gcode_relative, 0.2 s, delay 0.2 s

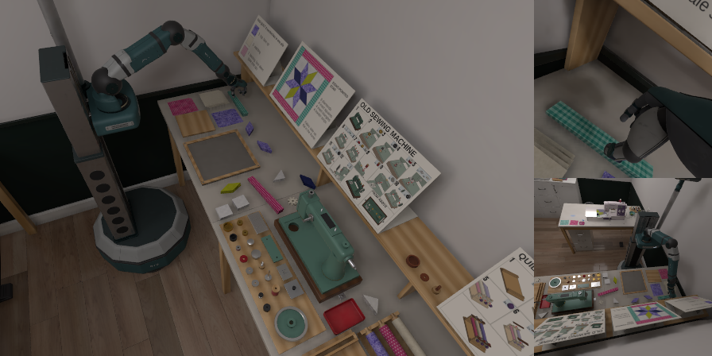R 713 184 71, -1 15 -99, 100 4 0, 29, tips 15 17 124, 15 77 125, 6 43 74. Base. Camera 97 -1354 1247, 32 58 -75, 91 -42 7

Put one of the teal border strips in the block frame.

G91 G1 X-1.7 Y1.7 Z-16.3 A0.0 B0.0 C0.0 S28.6
